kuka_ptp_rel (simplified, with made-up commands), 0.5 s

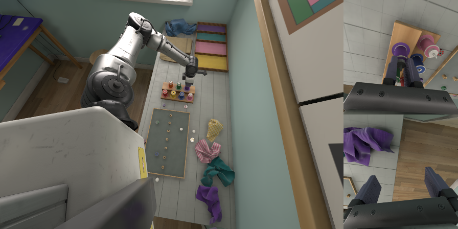R joints 16 69 -52 131 -129 79 -123, 293 -320 148, 0 0 -100, 0 -100 0, 94. L joints 47 76 -83 92 78 -56 4, 390 537 111, 0 0 -100, -26 -97 0, 18. Torso joints 552. Head 79 69. Camera 171 55 815, 7 36 -93, 98 -20 0

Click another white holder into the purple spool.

R: PTP_REL {A1 0.04, A2 -0.17, A3 -0.03, A4 -0.03, A5 -0.06, A6 0.08, A7 0.04}
L: PTP_REL {A1 0.80, A2 1.37, A3 0.74, A4 1.76, A5 0.29, A6 -1.56, A7 0.15}
L: GRIP(8.0)
